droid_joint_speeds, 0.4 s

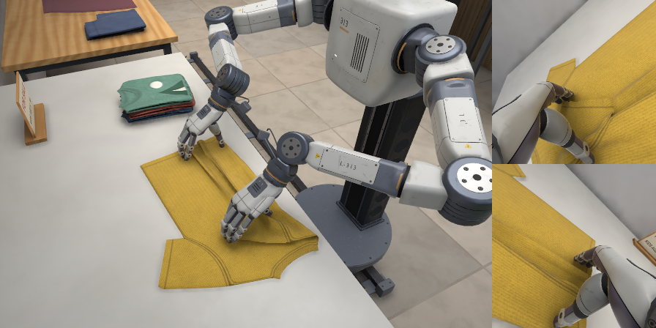R joints 75 32 -91 107 37 -75 78, 563 -58 18, 3 1 -100, 100 8 3, 96, tips 15 -13 123, 21 104 125, 4 107 126, -12 107 122, -28 103 103. L joints 65 57 -79 114 38 -69 69, 562 237 19, 4 0 -100, -100 -8 -4, 96, tips 15 15 121, 21 -105 124, 4 -106 125, -13 -107 121, -28 -104 102. Torso joints 615. Base. Camera 794 717 685, -32 -67 -67, -90 43 0

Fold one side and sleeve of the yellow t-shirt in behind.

[0.00, 0.00, 0.00, -0.02, 0.01, 0.01, -0.01, 0.00, 0.003, 0.000, 0.000, 0.000, 0.000, 0.000, 0.000, 0.000, 0.000, 0.000, 0.000, 0.000, 0.000, 0.000, 0.000, 0.00, -0.01, 0.00, -0.02, 0.01, 0.01, -0.01, 0.00, 0.000, -0.010, 0.006, 0.000, 0.000, 0.000, 0.000, 0.000, 0.000, 0.000, 0.000, 0.000, 0.000, 0.000, 0.000, 0.000, 0.000, 0.000, 0.000]
